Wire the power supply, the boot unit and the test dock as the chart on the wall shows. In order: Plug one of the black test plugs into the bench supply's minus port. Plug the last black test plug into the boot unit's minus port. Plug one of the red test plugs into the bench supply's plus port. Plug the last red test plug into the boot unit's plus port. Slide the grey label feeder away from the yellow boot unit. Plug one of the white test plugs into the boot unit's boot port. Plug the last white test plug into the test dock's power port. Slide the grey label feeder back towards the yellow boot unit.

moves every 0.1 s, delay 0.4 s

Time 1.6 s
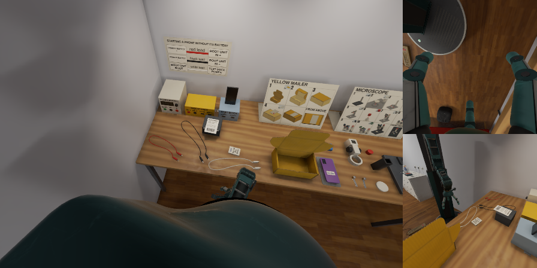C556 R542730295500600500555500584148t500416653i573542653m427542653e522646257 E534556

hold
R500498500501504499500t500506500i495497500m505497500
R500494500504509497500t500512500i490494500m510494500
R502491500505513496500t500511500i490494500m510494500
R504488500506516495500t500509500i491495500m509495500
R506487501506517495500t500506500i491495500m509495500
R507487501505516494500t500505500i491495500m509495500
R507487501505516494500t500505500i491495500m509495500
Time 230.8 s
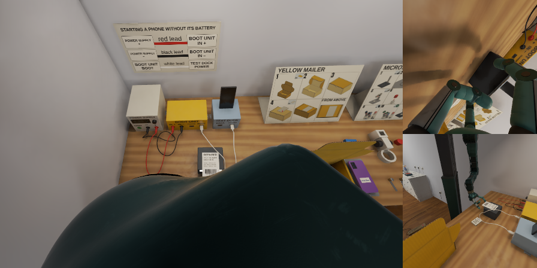C563 R516697285500564577499423564082t500529606i552530652m449530652e460634219 E458562

R499500515i500500501m500500501
R500500521
R500500526i501501502m500500502
R501500530m501499502
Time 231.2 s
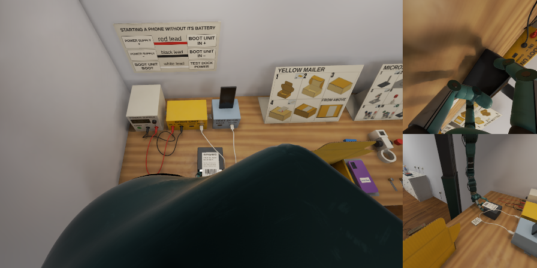C562 R516697293500565576499424565082t500529606i552530652m449530652e470637214 E458562

R501501529m501500503
R500501527i506503501m499501502
R500500526
R500500525i506503499m495503498
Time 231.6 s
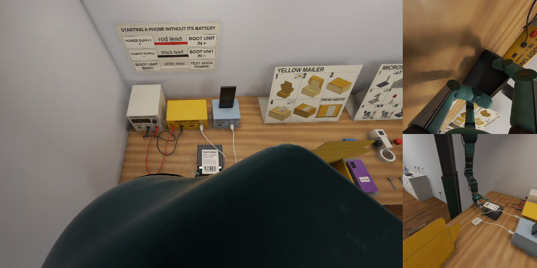C562 R515697298500564577500423564080t500529606i549528652m449529652e475638215 E458562

R500501522i508505497m494503496
R499501518i509505497
R500500513i511506497m492505497
Ri512507499m489506499
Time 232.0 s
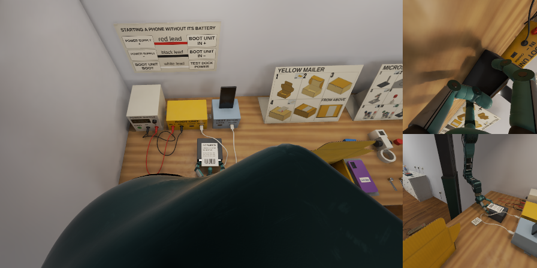C562 R515697306500564577499423564078t500529606i549528653m452528654e483641216 E458562

Ri510506500m491505501
hold
R501499504i500500501m499500502
R502499493m499500500
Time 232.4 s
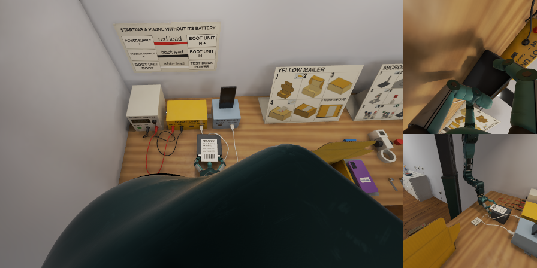C562 R514698311500565576499424565080t500529606i550529651m451528650e486642219 E458562

R502499479i499500499m500500499
R501495464t500489511i501501500m498501500
R502487459t500469522i506503500m494503501
R501476464502500500500t500456524i510506501m490506501
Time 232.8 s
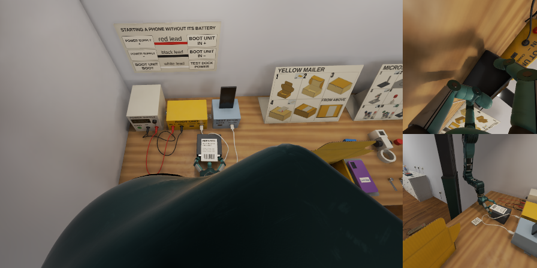C562 R514698311500565576499424565081t500529606i552530651m451528651e486642219 E458562

R500466473504500500500t500458521i513508501m487507501
R500463483505500500500t500460524i515508501m485508501
R500465490506500500500t500458520i512507500m486508500
R501472494505500500500t500460511m491505500
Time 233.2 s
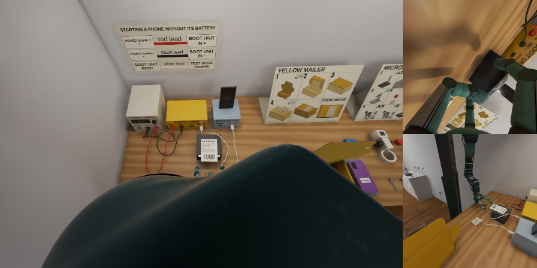C562 R515695297499564577499423564076t500517617i553531651m448530651e475638213 E458562

R501481497503500500500t500472502
R501491499502500500500
hold
hold
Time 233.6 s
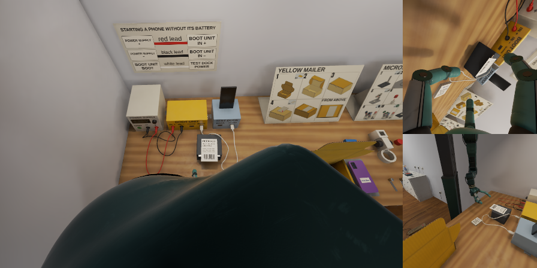C563 R515679288500559581499419559116t500463650i571541652m431540652e459634218 E458562

hold
Rm501499500
Rm502499500
Ri498499500m503498500
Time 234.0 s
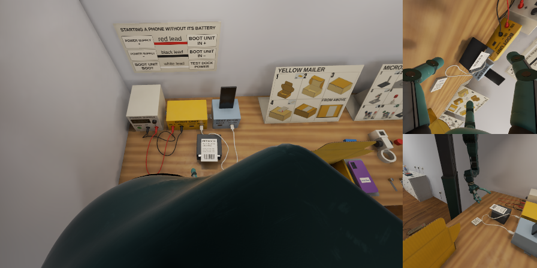C562 R516674288500556583499417556140t500435652i573542652m427542652e456633222 E458562

Ri497498500m503498500
Ri496498500m504498500
Rt500501500i497498500m504498500
Ri497498500m504498500
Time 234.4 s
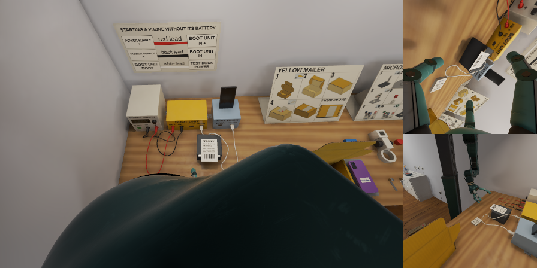C562 R516674288500556583499417556139t500435652i573542652m428541652e456633222 E458562

Ri497498500m504498500
Ri496498500m503498500
Rt500499500i496498500m503498500
Ri496498500m504498500
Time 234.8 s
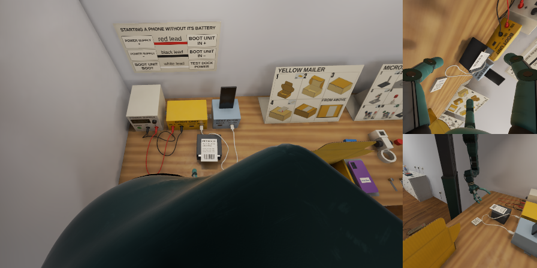C563 R516674288500556583499417556131t500435652i568540652m433538653e456633221 E458562

Ri496498500m504498500
Ri496498500m504498500
Ri496498500m504498500
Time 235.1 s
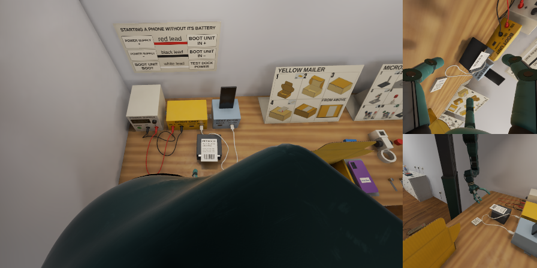C563 R516674288500556583499417556125t500436652i565537652m437537653e456633221 E458562

Ri496498500
Ri497498500
done
